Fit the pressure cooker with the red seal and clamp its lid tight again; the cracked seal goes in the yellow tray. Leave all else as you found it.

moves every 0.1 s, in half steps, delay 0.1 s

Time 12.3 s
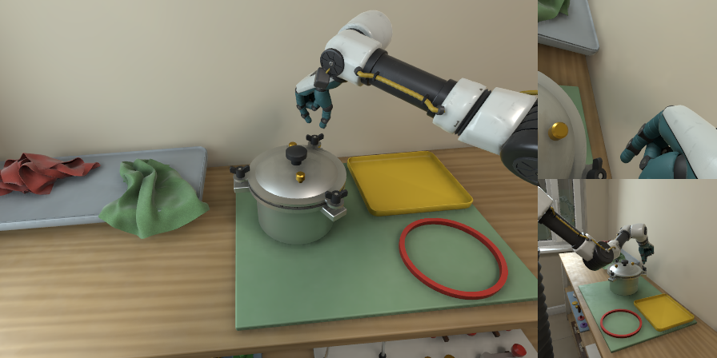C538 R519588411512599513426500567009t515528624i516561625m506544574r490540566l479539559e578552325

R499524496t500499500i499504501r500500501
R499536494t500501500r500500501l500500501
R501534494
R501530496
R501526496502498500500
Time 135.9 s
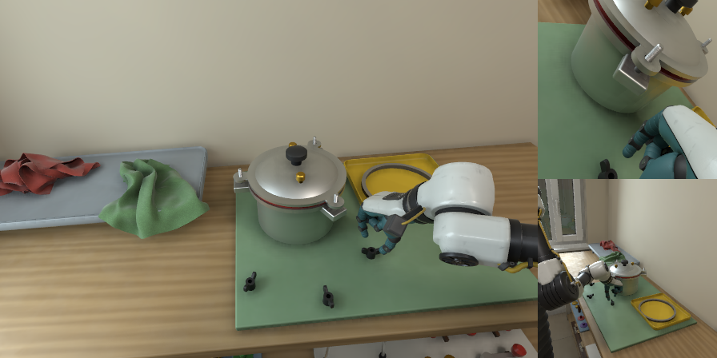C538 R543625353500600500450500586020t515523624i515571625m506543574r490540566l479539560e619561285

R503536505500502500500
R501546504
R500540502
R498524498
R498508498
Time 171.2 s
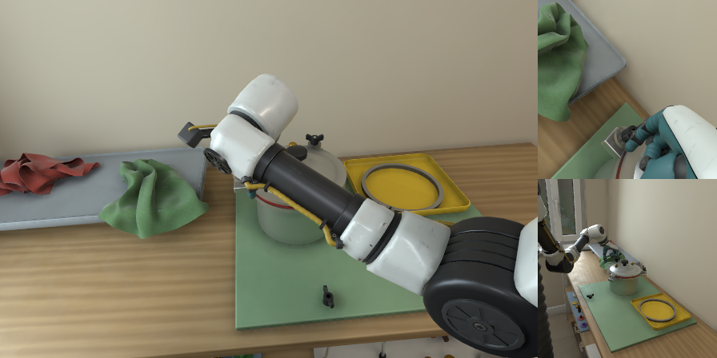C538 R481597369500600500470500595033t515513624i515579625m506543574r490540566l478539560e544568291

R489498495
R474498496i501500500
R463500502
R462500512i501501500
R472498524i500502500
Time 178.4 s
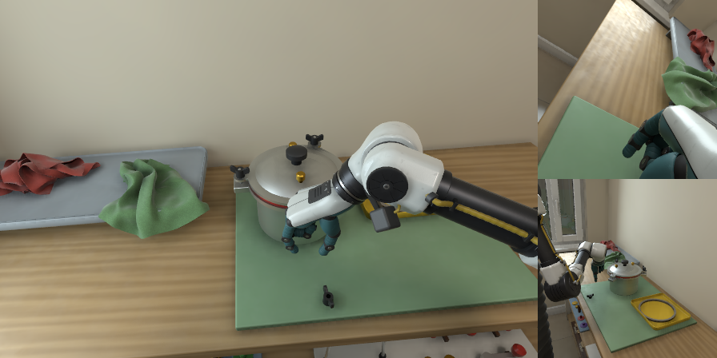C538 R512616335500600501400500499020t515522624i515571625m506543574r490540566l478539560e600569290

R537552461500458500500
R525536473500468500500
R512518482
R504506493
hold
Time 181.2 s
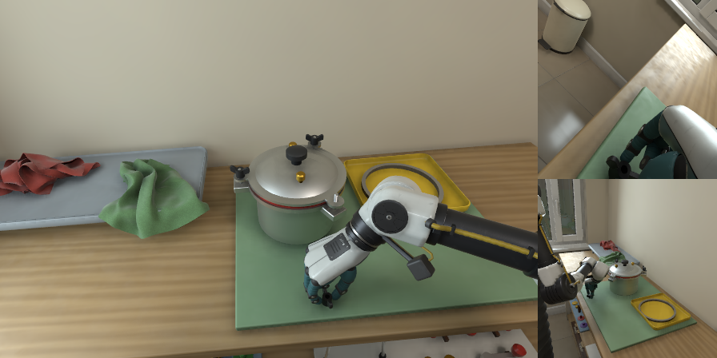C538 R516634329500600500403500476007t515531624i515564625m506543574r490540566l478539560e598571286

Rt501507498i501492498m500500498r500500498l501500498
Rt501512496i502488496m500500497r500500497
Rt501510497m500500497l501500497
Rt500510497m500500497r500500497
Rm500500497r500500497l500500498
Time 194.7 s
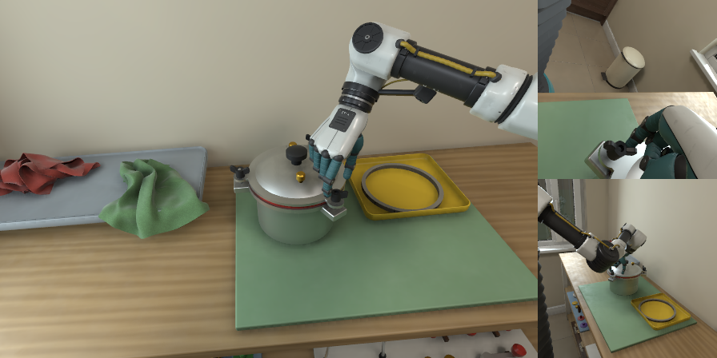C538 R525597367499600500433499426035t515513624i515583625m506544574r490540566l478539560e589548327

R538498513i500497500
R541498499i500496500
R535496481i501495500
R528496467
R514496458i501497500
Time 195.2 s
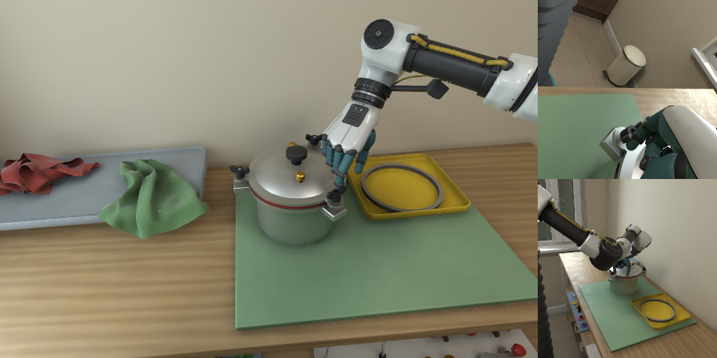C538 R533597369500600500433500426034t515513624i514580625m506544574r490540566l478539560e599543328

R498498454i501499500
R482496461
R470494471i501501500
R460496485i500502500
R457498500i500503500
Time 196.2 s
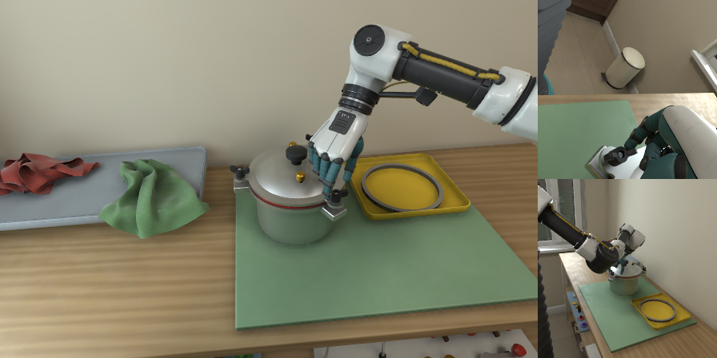C538 R524597366500600500433499426034t515513624i516582625m506544574r490540566l478539560e589549327

R527496527
R534498512i500498501
R536498496i500496501
R532498487i500495500
Ri501496500
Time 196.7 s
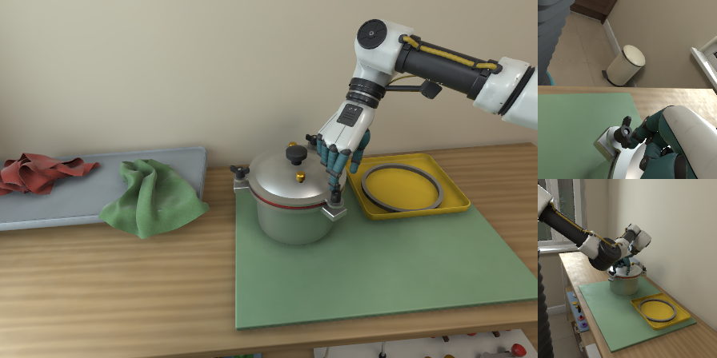C538 R531597370500600500433500426034t515513624i514582626m506544574r490540566l478539560e595545328

Ri501497500
Ri501498500
Ri501499500
R501498494
R508498483i501500500
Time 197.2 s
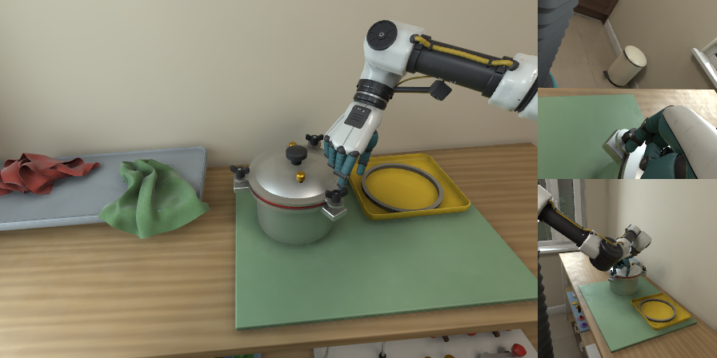C538 R532597369500600500433500426033t515513624i515579626m506544574r490540566l478539560e596544328

R511498470
R505498460i501501500
R491496459
R475496466i501502500
R466496476i501503500
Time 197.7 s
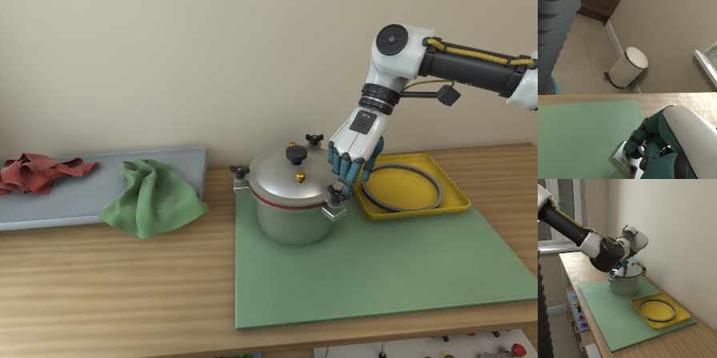C538 R532597362500600500433500426033t515513624i516578625m506544574r490540566l478539560e602543326

R463498492i500503500
R463498508
R470498522i499502500
R480496532
R494496536i499502500
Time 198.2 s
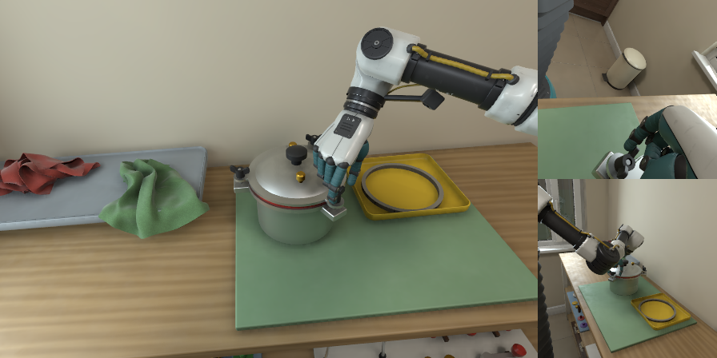C538 R525597364499600500433499426034t515513624i516581626m506544574r490540566l478539560e592549326

R506498536i498501500
R520498529
R532496520i499498499
R540496505i500497499
R541498491i500495500
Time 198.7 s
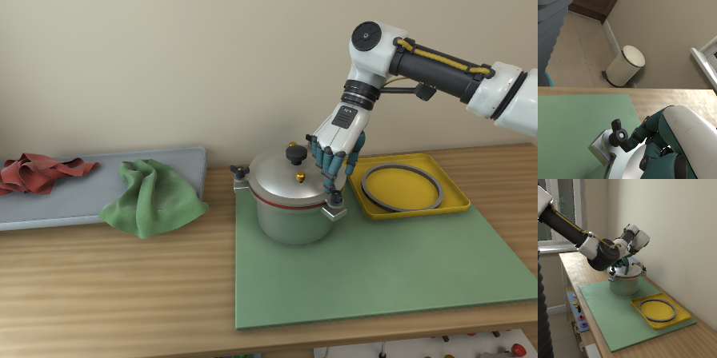C538 R528597370499600500433500426035t515513624i514584625m506544574r490540566l478539560e592546328

R534498475i501495500
R523498462
R506498454
R491496457i501500501
R475496466i501501501
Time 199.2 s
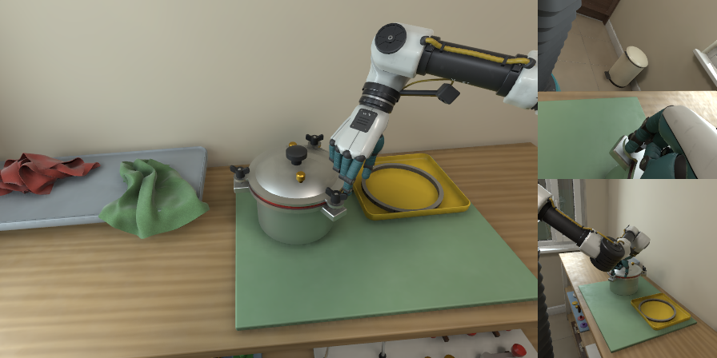C538 R534598364500600500433500426032t515513624i515578625m506544574r490540566l478539560e602542327

R466496478
R459498493i501502500
R459498507i500503500
R466498523
R476498532i499503500
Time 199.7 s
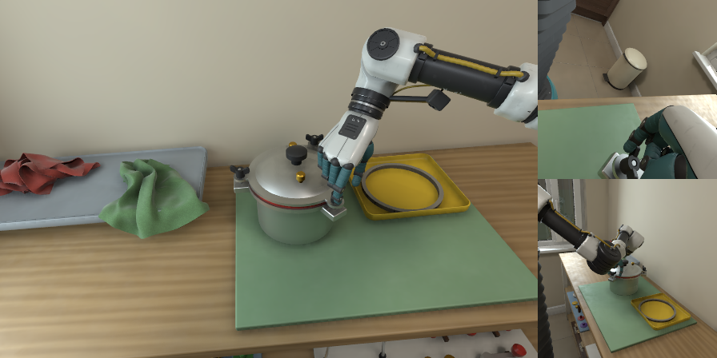C538 R526597362500600500433500426033t515513624i516578626m506544574r490540566l478539560e594548325

R492496537i499503500
R509496535
R524494528i499500500
R535494518
R538494504i499497500
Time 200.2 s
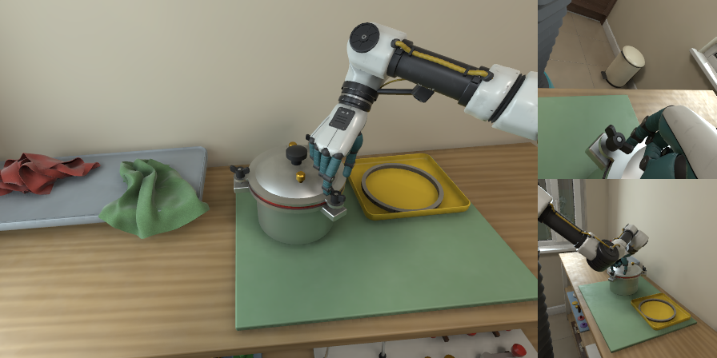C538 R527597370499600500433499426036t515513624i515584626m506544574r490540566l478539560e590547328

R539496490i500496500
R532498475i501495500
R524498465
R507498461i502497500
R494500462
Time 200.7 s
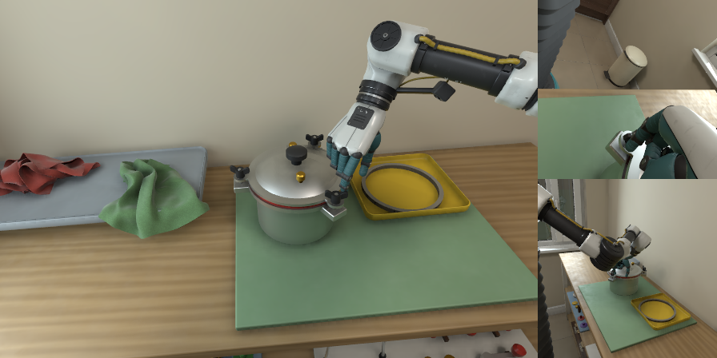C538 R534597366500600500433500426033t515513624i514578625m506544574r490540566l478539560e601542328

R488500473
Ri500503500
R500494500i500506500
R505490503i499507500
R505490503i499508500
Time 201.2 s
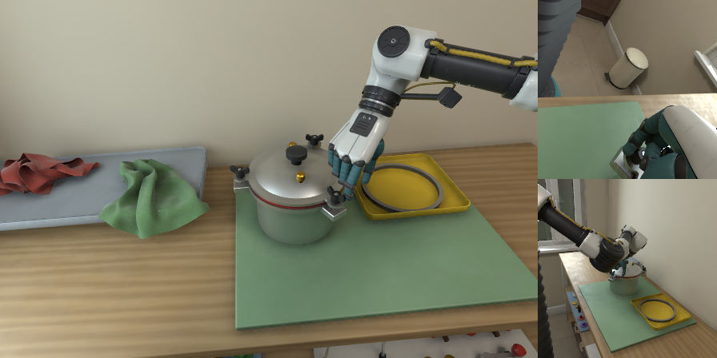C538 R533597363500600500433500426032t515513624i516576625m506544574r490540566l478539560e603542327

Ri499506500
hold
hold
R498476500
R493456505500504500500t500506500i500496500
R470446514504524501500t500513500i500488500
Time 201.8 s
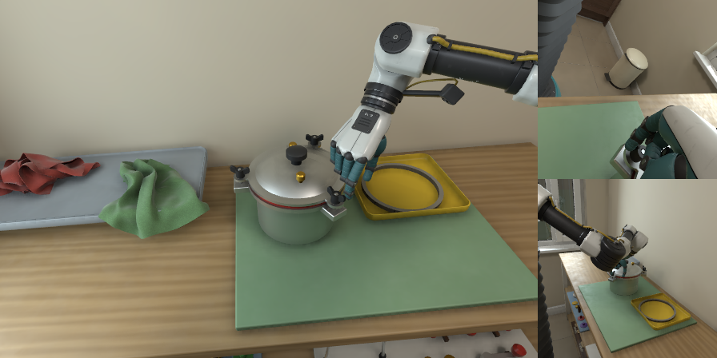C538 R534595363499600500433500426034t515513624i515582625m506544574r490540566l478539560e604539329

R447452525507546504500i500488500
R430460537509562506500t500511500i500488500
R425468542511568507500t500504499i500496499
R426476528511572507500t501515496i502484496m500500498r500501498l501500498
R431482507513572505500t500503499i500496499m500500499r500501500l501500500
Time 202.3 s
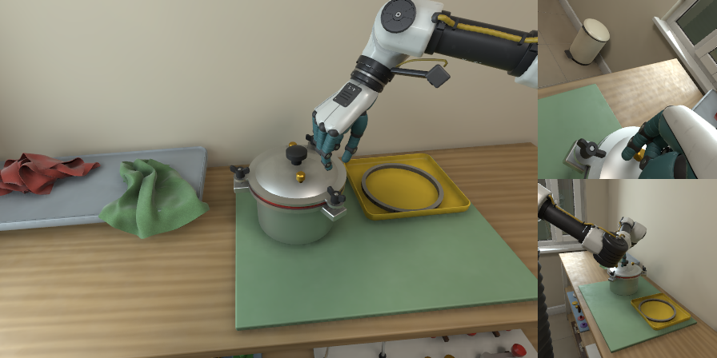C538 R519585372498600507407501464009t515530623i516564624m506544574r490540566l479539559e602540329

R453492473514574503500t501513496i502486496m500500498r500500498l500500498
R477504446514572501500t499497501i499503501m500500501r500500501l500500501
R516518436514570501500t501508498i501493498m500500499r500500499l500500499
R542524442512566501500t500496502i499505502m500500501r500500501l500500501
R553526457510556500500t501505499i501495499m500500498r500500498l500500499
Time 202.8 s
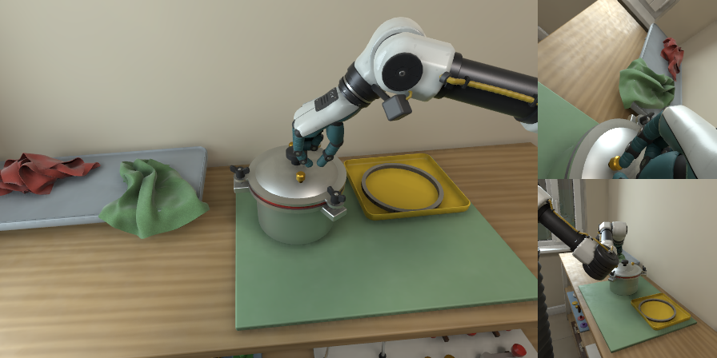C538 R517587363504598517402501520000t516539622i517556623m506543573r490540565l479539558e610549316

R542522468508544500500t499491503i498508503m500500502r500500501l500500501
R522512483t499492502
R506504491502510498500
hold
Ri500501500
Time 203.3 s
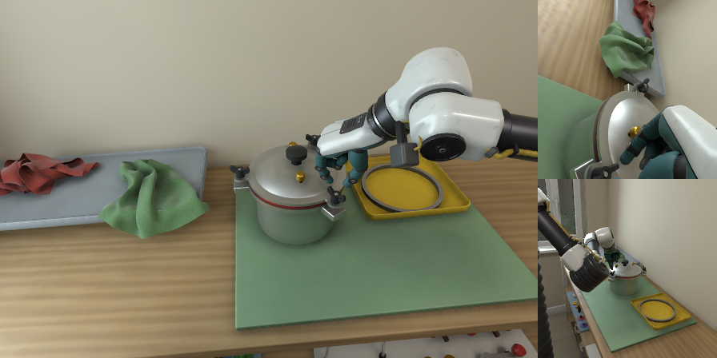C538 R523590359507598520408499539008t515530624i515563625m506544574r490540566l479539559e614552309

R498498500
hold
R498500500500498500500
R500506502500484500500
R500516502500470500500
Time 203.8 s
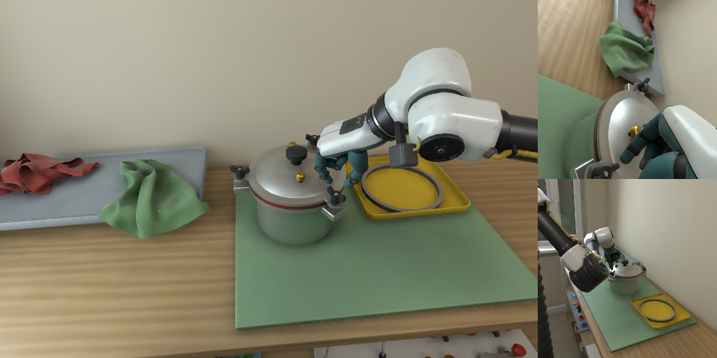C538 R523590359507598520407499537009t515529624i515564625m506544575r490540566l479539559e615551310

R501522504500462500500
R500526502500466500500
R498530502500476500500
R497534497498492500500
R497522497496514501500
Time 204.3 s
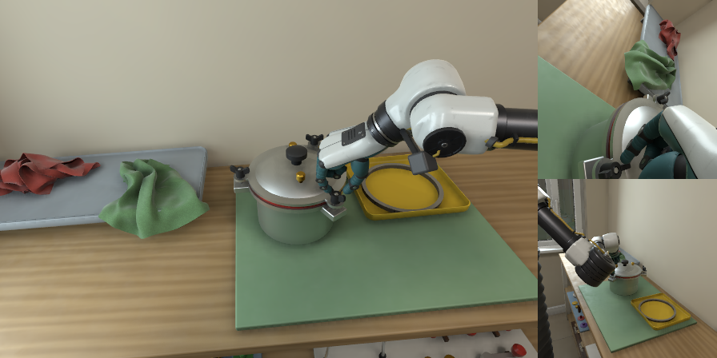C538 R523597360503598521401500515009t515529624i515564625m506544575r490540566l479539559e617548312

R496508499491530502500
R498498502489540504500
R498498502489542504500
R500498502489542504500
R500498502488540506500
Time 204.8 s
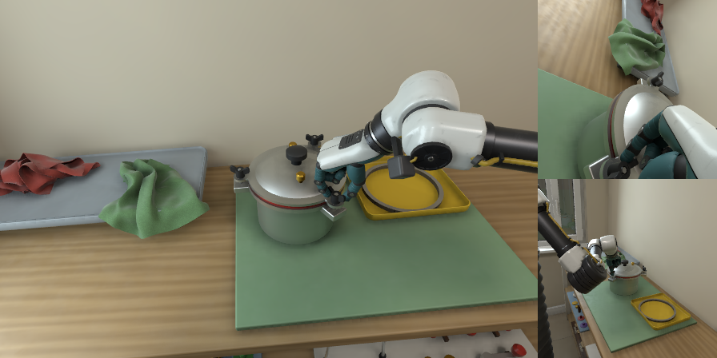C538 R523599360505599511409499542010t514529624i515564625m506544575r490540566l479539559e613555307

R499498504486540507500
R499498504488540508500
R499498504490542506500t502501500i499500500
R502500502495542505500
R502500500497544503500
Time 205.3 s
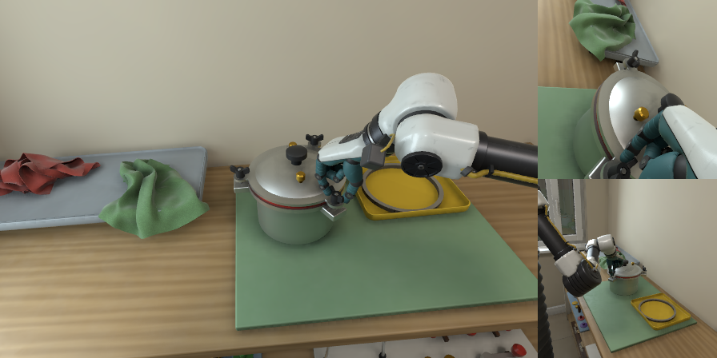C538 R523599360500600501430499572011t514528625i516564625m506544575r490540566l479539559e610559303

R502500500498548502500i499501500
R502500500498568500500t503503499
R502500502500588500500i498501500
R500498498500594498500
R500498498500584498500
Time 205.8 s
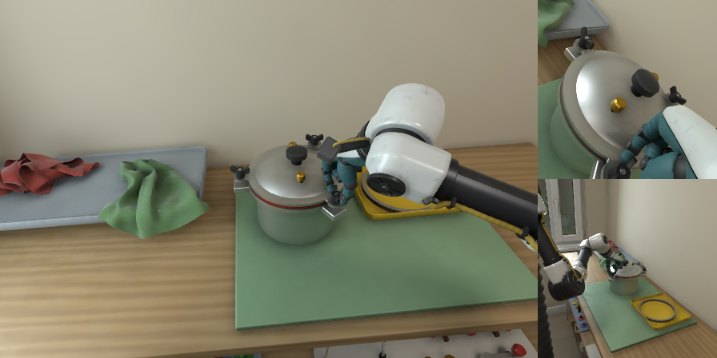C538 R523599360499600500483500599011t512528624i515564625m506544575r490540566l479539559e592572290

R500498498500554498500t505504500
R502498498500526498500t507504500
Rt510505500
hold
Rt511506500
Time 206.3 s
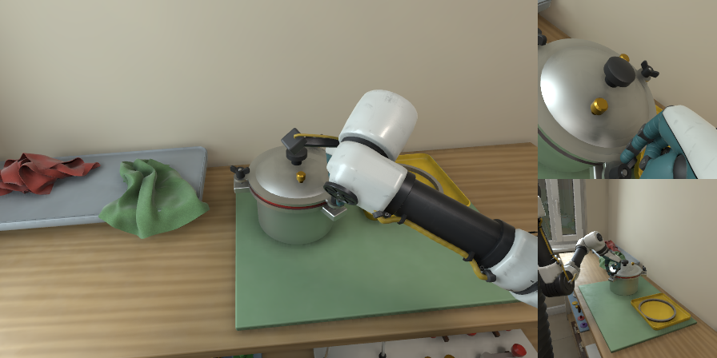C538 R523599360500600500500500600011t511527624i516564625m506544575r490540566l479539559e582575286

Rt511506499
Rt512506499
R502498498500510500500t512507499i497501500
R502498500500520500500t512507499
R502498500500528500500t512507499
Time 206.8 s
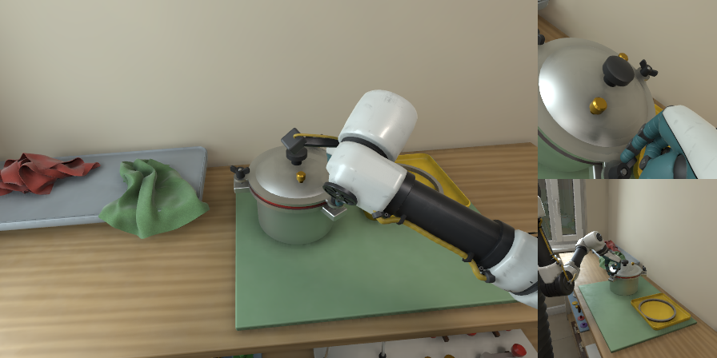C538 R523599360500600500507500600011t512528625i515564625m506544575r490540566l479539559e581575286

R502500500500532500500t513507498
R502500498502532502500t514508498
R502500498501532506500
R502500498501524506500t515509498
R500500498t515509498
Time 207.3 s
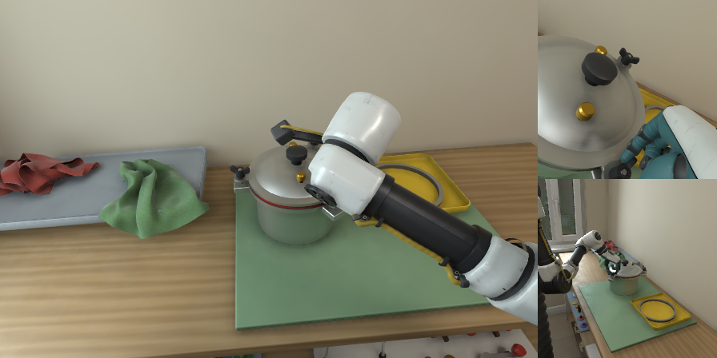C538 R523599360496600501527500596011t512527624i515564625m506544575r490540566l479539559e575576285

R500500498500506500500t516510498
hold
Rt517510497
Rt517511497
hold
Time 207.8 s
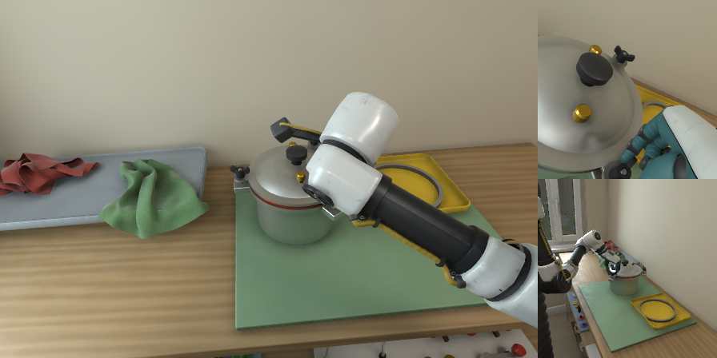C538 R523599360496600501528500596011t512528624i515565626m506544575r490540566l479539559e575576284

R500500498502506502500t518511497
R500500498501516504500
R502500498503526507500t519512497
R502500498503532507500t519512496i497500499
R502500498503532505500
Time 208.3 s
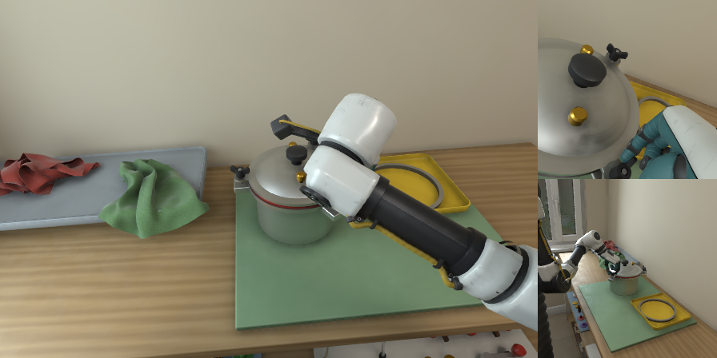C538 R523599360493600503539500592011t512528624i515565625m506544575r490540566l479539559e573576284

R500498498502532502500t520513496
R500498498500528500500t518511497
Rt508508499i500497500m500500499
R500498500500510500500t505510498i501493498m500500497r500500498l500500498
Rt505512498i501491498r500500497
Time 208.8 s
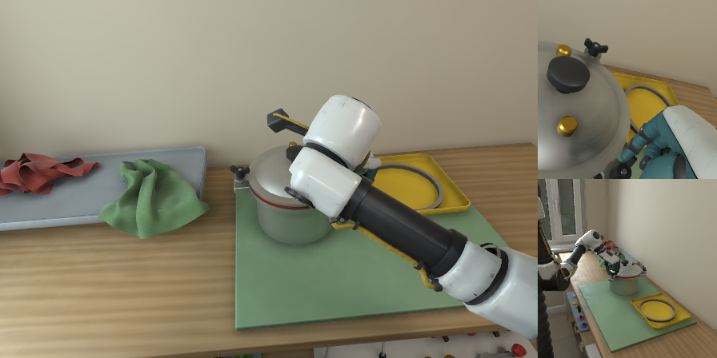C538 R523599360493600505554499584010t510528624i516564625m506544573r490540565l479539558e569576284

Rt505511498i500493498m500500497l501500497
R500498498t506510498m500500497r500500497
R500498498497482497500t506508499i500495499m500500497r500500497l501501498
R498498498496454491500t506507499i500496499m500500497l500500498
R498494500495438487500t505506499i499497499m500500497r500501498l500500498
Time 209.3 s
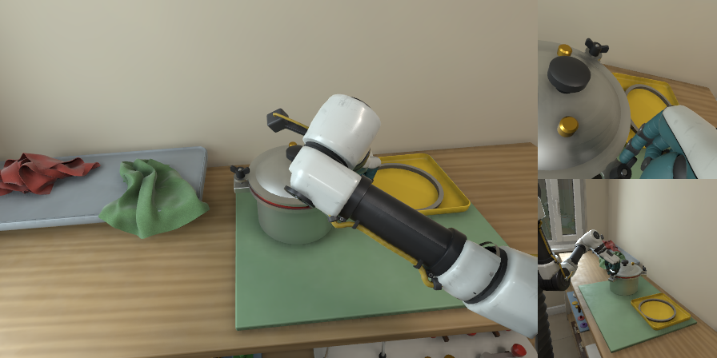C538 R523599360495600503544500590009t512529624i516563625m506544569r491540561l479540555e571576284

R498486502496440489500t504504499l500501498
R495464503497458493500i499499500m500500499r499501500l500501500
R492440500498476498500i500501500m500500502r499500501l500500501
R476438507500472500500m500500503r500500502l500499502
R458454515500450500500t500498501i500502501r500500502
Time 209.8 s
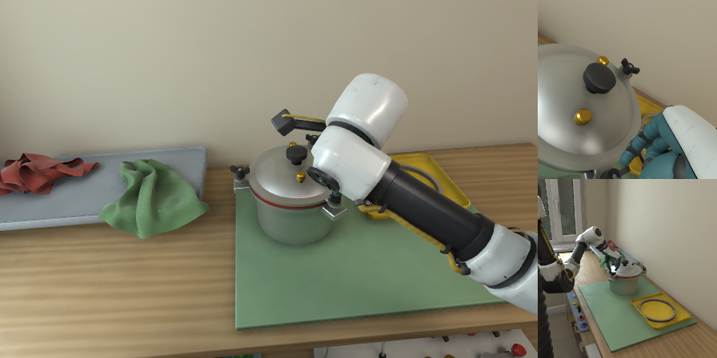C538 R521590361500600500508500600006t515532624i516563625m507544569r490541561l479540555e575575288

R443472524500428500500t500497501m500500502r500500502l500500502
R436478529500420500500m500500502r500500502l500500502
R436480531500418500500m500500502r500500502
R438480529500418500500m500500502r500500502l500500502
R437480527500418502500m500500502r500500502
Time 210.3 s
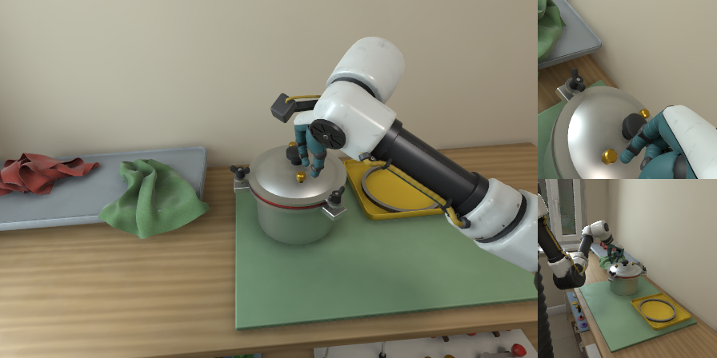C538 R509586367501600500453501588009t515530624i515564626m507544571r490541564l478540558e577570300

R434480528500418502500m500500502
R434488528500420502500m500500502r500499501
R434500528500420502500r500499501l501499501
R437510527500420502500
R439516527500418502500
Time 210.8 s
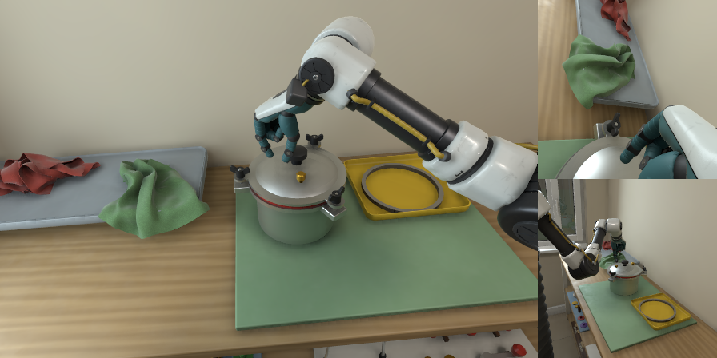C538 R492585375501600500407501536009t515530624i515564626m507543574r490540566l479539560e570562314

R440518530500420502500
R438518529500422502500
R441516524500428502500
R449512519502438502500
R460508512502450502500
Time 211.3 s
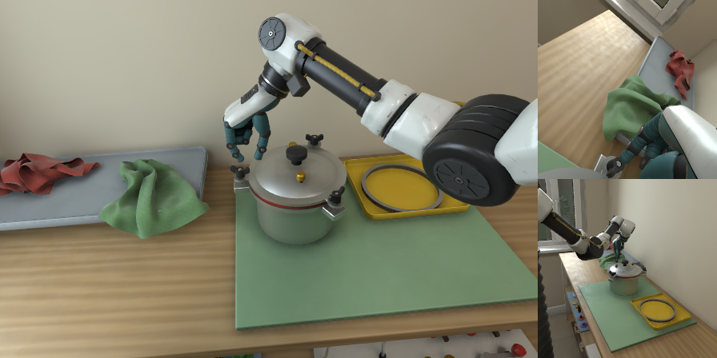C538 R479590382500600500402500479009t515530624i515564626m507543574r490540566l479539560e548549323

R478500505
R494496499502488500500
R503496497
hold
hold
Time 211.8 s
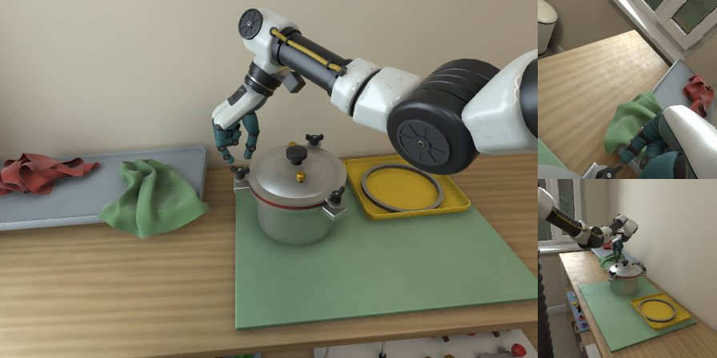C538 R477590382500600500405500470009t515530624i515564626m507543574r490540566l479539560e542543325

hold
hold
R501494496
hold
hold
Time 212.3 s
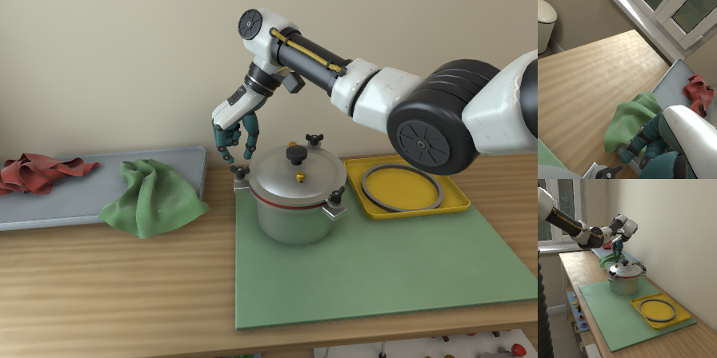C538 R477590382500600500405500470009t515530624i515564626m507543574r490540566l479539560e542543325

hold
hold
R501502494507492504500
R500508492517482508500
R502514490523476509500
R500512492523476509500
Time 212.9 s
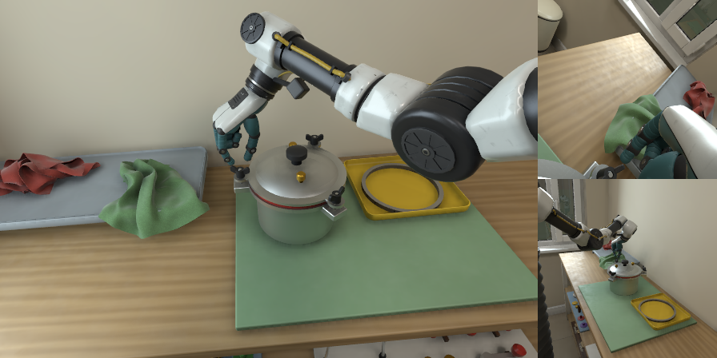C538 R477592382496600508408499462009t515530624i515564626m507543574r490540566l479539560e544546324

R500516492519480508500
R499520494515482507500
R501524496509490504500
R500524498506498501500
R501516496502516500500
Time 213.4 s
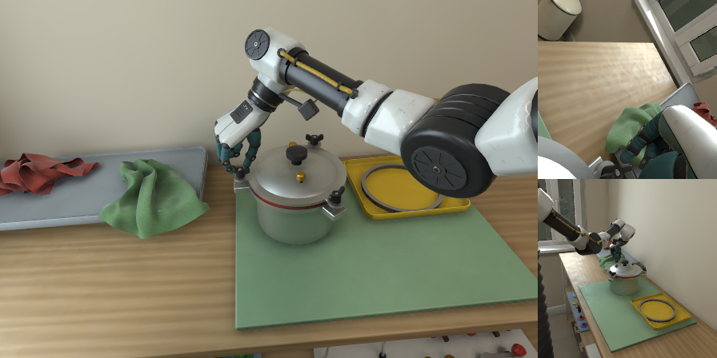C538 R477598382490598518412500452009t515530624i515564626m507543574r490540566l479539560e546549322

R499504494500532500500
R499496494500542500500
R499496494500544500500
R499496496500544500500
R499496496500544500500
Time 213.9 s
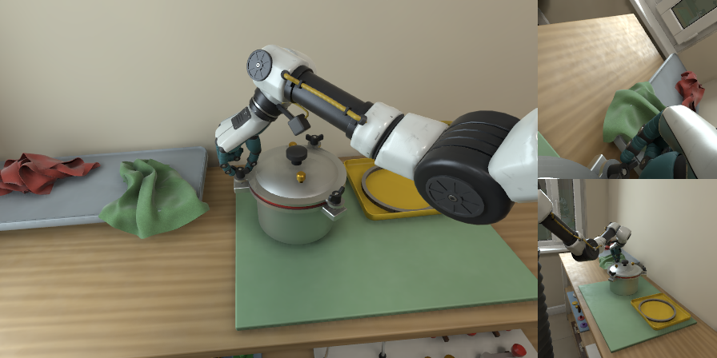C538 R477598382496598520402500480010t513529625i516564626m507543574r490540566l479539560e550556317

R497496495500546500500
R497496495502546500500t504501500
R497498495502546500500t505502499i499500499
R497498497502546500500t507503499
R498496498500546500500
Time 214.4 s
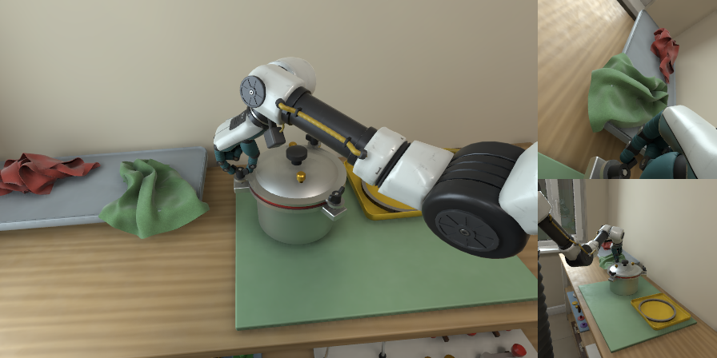C538 R476599382504598520402500519011t511527624i516564625m507544574r490540566l479539560e550561310

R498496498500546500500
R498496498498544502500t505507499i500495499m500500499r500500499l500500499
R498494500495544503500t505512498i501490498m500500497r500500497l500500498
R500494498493544505500t506518496i502485496l501500497
R502494498491544504500t507516496m500500497r500500497
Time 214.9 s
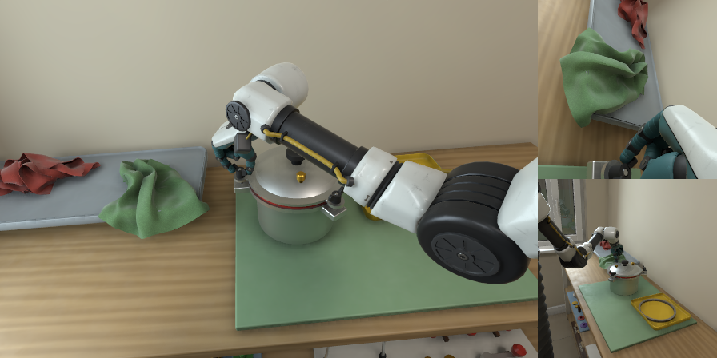C538 R476599381507599514414499551008t509530624i517563625m507544571r490540563l479539557e546563305

R502494498490544506500t507514496i501488496m500500497r500500497l501500497
R502492500490542506500t507511498i500491497m500500497r500500497
R502492500490540506500t508508499i500493498m500500497r500500497l500500498
R502492500492534506500t508507499i499494498m500500497r500500497l500500498
R502494498495522505500m500500497r500501498l500501498
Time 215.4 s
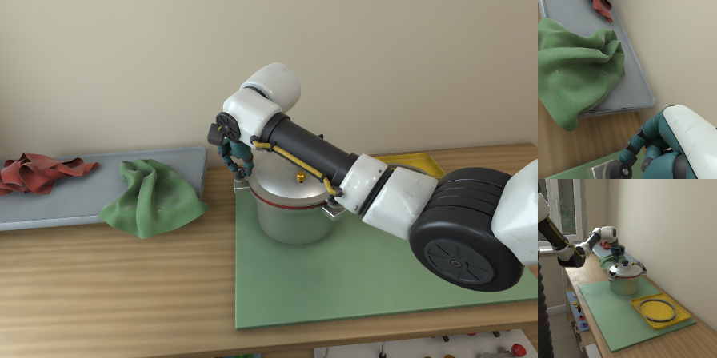C538 R476598382504600504433499574009t506529624i517563625m507544567r491540559l479539554e544563303

Rt509506499i499495499
Ri499496499m500501499r499502500l500501500
Rl500501500
R502494498m500500501
R502494498498508500500
R504494499498518502500i499495499
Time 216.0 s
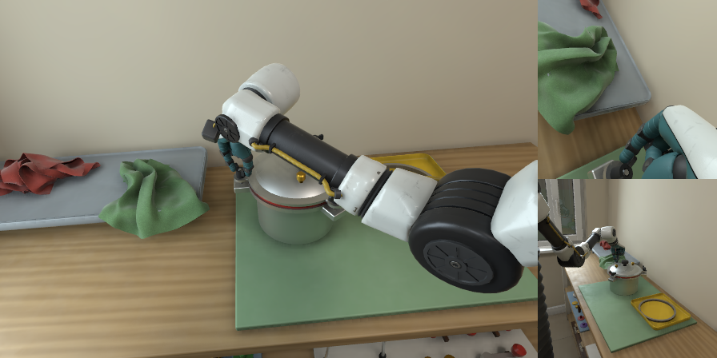C538 R476599381503600503435499576010t506529623i517563625m507544566r490541559l479541553e544563303

R504494499495526503500t509507500
R504496499497532503500i499494499
R504496499498534502500i499495499
R505496497500534500500t510504500i499496499
R505496497500528500500t511503500i499497499m500500501r500500501l500500501
